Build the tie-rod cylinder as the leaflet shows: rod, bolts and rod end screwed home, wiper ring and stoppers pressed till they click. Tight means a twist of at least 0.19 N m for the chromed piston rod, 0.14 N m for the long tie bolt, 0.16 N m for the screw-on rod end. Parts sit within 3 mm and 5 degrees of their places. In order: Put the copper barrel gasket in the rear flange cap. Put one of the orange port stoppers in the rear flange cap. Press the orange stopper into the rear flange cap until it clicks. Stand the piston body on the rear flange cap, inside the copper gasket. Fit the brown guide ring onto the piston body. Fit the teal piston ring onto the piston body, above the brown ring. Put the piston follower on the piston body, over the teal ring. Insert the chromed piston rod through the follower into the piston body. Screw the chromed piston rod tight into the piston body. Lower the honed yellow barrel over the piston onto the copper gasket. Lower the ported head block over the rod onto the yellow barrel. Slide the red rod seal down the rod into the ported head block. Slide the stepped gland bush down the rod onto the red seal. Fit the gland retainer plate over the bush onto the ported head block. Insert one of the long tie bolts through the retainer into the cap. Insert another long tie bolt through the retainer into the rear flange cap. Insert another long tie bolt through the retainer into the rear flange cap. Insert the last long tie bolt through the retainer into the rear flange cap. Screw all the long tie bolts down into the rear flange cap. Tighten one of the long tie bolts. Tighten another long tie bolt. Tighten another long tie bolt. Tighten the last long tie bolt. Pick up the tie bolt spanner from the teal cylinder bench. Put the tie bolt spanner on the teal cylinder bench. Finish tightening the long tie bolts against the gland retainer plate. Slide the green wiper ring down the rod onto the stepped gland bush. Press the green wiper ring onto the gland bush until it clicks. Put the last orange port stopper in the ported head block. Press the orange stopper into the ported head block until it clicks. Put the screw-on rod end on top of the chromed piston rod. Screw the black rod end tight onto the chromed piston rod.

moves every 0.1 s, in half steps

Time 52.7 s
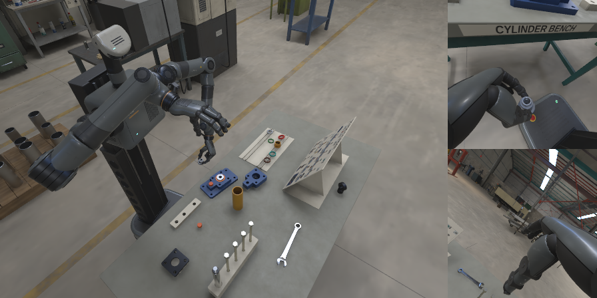C545 R479628398545586478578450462096t517487622i529606623m506607625r482607621e377623357 L447787513436572472430462560011t516474623i525437625m506455564r486458557e463661578

L514446489511512512500
L517444491512516510500
L518444490514518508500
L517448491513518506500
L515456495511516502500
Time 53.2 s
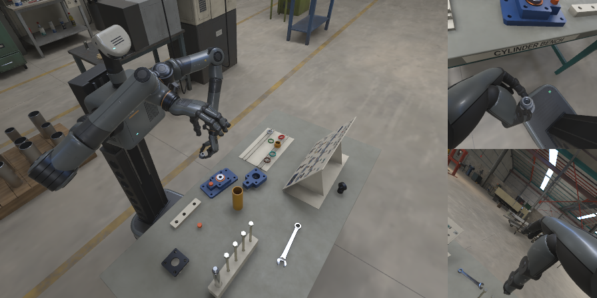C545 R480628398545586478578450462096t517487622i529606623m506607625r482607621e377623357 L451771511427567489443448563011t516474623i525437625m506455564r486458557e477643564

L514464499510514500500e511460473
L514468499508514500500e496468501
L511466496508514500500e484478521
L517460495509518496500e480476524
L529446492513524491500e475472527
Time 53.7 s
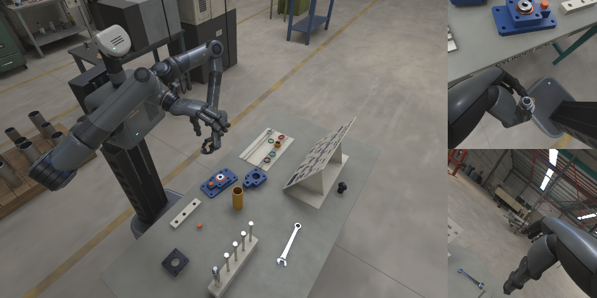C545 R479628398545586478578450462096t517487622i529606623m506607625r482607621e377623357 L455761511427568506452443566011t516474623i525436625m506455564r486458557e475634564

L543436481514530489500e476474525
L553436471509532486500e481484520
L559442458501532485500e492500510
L563450439493530487500e506510497
L560462423486528489500e520512478
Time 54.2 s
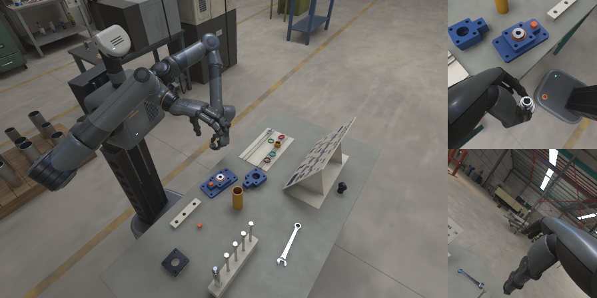C545 R479628398545586478578450462096t517487622i529606623m506607625r482607621e377623357 L470745502442576528464445575011t516473623i525436625m506455564r486458557e472631568

L550474409478524492500e531512459
L538484401473522497500e535516450
L526490395470518502500e535524448
L516494393468516504500e531532451
L506496395470516504500e527538452
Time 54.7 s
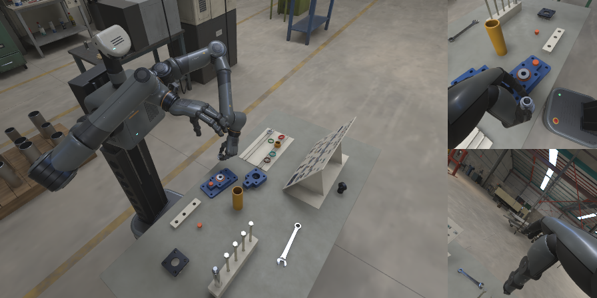C545 R479628398545586478578450462096t517487622i529606623m506607625r482607621e377623357 L481741475448584519480467592011t516474623i525436625m506455564r486458557e481637555

L497496403472514503500e523542453
L491496414476510505500e517536460
L491496432480508504500
L493498453486506503500
L495498474492502502500
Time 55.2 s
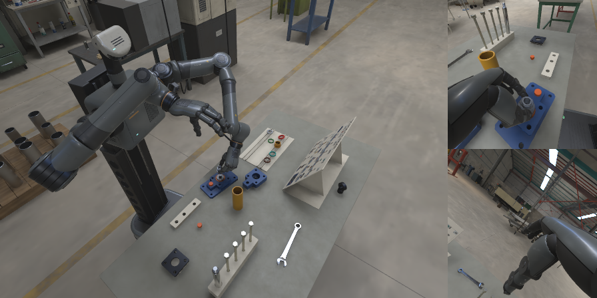C545 R479628398545586478578450462096t517487622i529606623m506607625r482607621e377623357 L479741454447584508491485598011t516474623i525437625m506455564r486458557e486647545

L498498490
hold
hold
L498510502497500505500
L498520502495500507500
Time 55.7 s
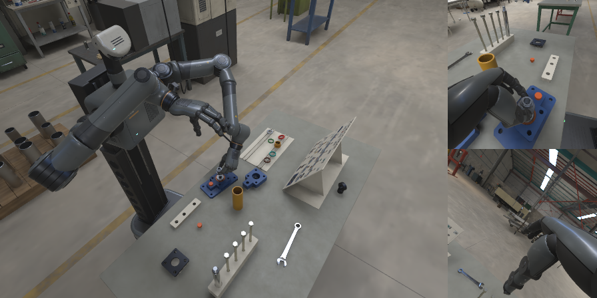C545 R479628398545586478578450462096t517487622i529606623m506607625r482607621e377623357 L479741452446584506491487599011t516474623i525437625m506455564r486458557e486649544

L500522502496500509500
L502520502496500509500
L502514502
L500506500t505485496
L500504500
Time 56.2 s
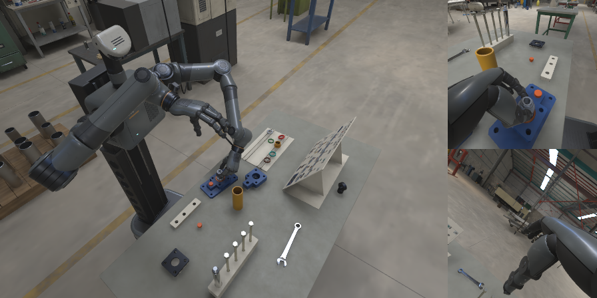C545 R480628398545586478578450462096t517487622i529606623m506607625r482607621e377623357 L479746452441581503492490599011t516474623i525437625m506455564r486458557e485655544

L500510500
L500514500
L500516502
L498512502
L498508500
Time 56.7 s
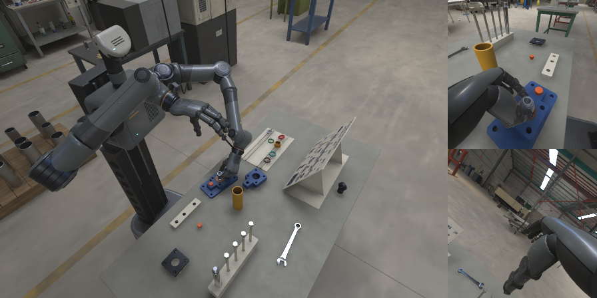C545 R480628398545586478578450462096t517487622i529606623m506607625r482607621e377623357 L479749452441581503492490599011t518474623i525436625m506455564r486458557e485657544

hold
Lt502485496
hold
hold
Lt502492499i500508498
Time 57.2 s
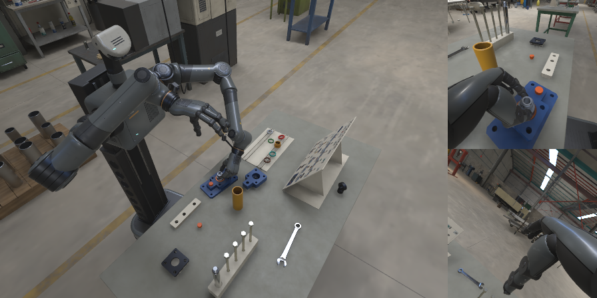C545 R479628398545586478578450462096t517487622i529606623m506607625r482607621e377623357 L479750452441581503492490599012t517474624i525436625m506455564r486458557e485658543

L500498500t501500500i500501500
Lt501501500i500499500
L498498500t501502500i500498500
L498496500i500498500
L500492500t500502500i500498500
L500470500t500508500i501491500m500501504r500501504e502476502
L505448503500502498500m500501507r500502506
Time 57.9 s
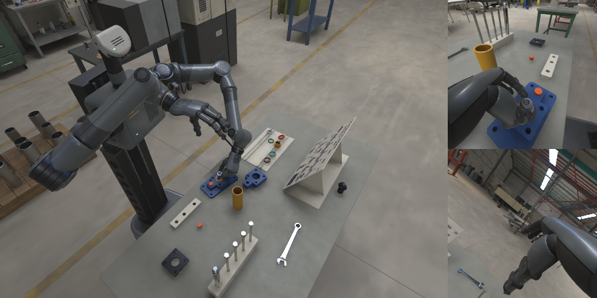C545 R480628398545586478578450462096t517487622i529606623m506607625r482607621e377623357 L479747452441581503492490599018t517478624i525431625m506456564r487458557e485655544

L527446515499502486500t500505500m500501507r500502508
L552458529497504476500m500500506
L573482539495504474500m500500505r500500504
L586504544495504474500
L591516548495504476500e493504518
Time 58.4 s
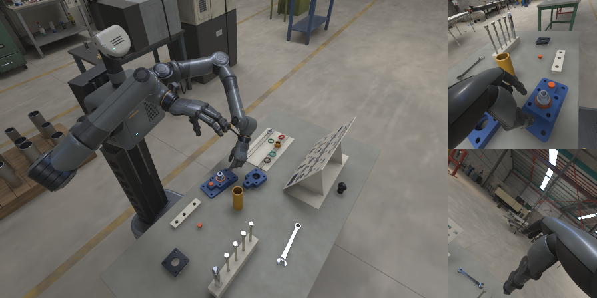C545 R479628398545586478578450462096t517487622i529606623m506607625r482607621e377623357 L495739461458591503493494600026t517483624i526425625m506457574r487460566e483648552

L593518547495504476500r500500501e494506513
L591516548495504476500e496510509
L589516548497504476500
L588516546495504474500
L589518548495504474500
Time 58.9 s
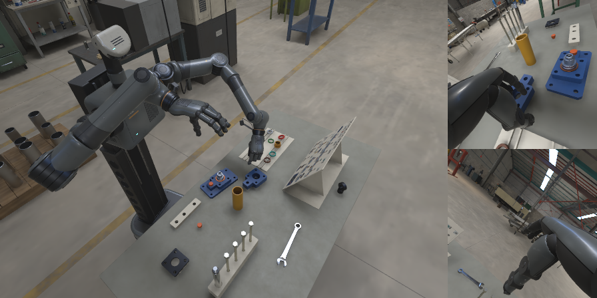C545 R479628398545586478578450462096t517487622i529606623m506607625r482607621e377623357 L520744473480598500496500600026t517483624i526425625m506457575r487460567e482651554

L588518546495502476500
L584516545497502476500
L570514537498502480500e499516494
L550510527497502484500e502510491
L527506513e499506496
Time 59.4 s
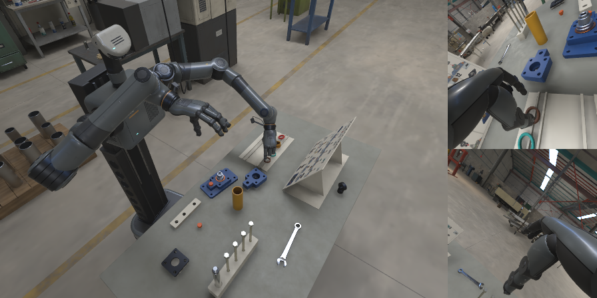C545 R480628398545586478578450462096t517487622i529606623m506607625r482607621e377622357 L541748484499600496499504600026t517483624i526425625m506457575r487460567e481657553

L507502505
hold
hold
L502498498505494503500t499502500i500498500
L503498495510488508500t499503500i500497500
